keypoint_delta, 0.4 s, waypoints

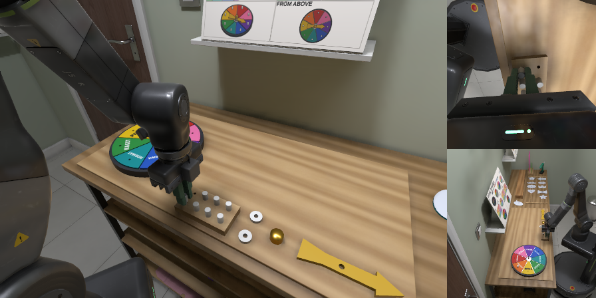R -106 390 339, 0 100 -1, 51 0 86, 12. Base. Camera 444, -3 61 79, 100 5 0

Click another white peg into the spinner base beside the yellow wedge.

R480452527505500511493500490 B500500500
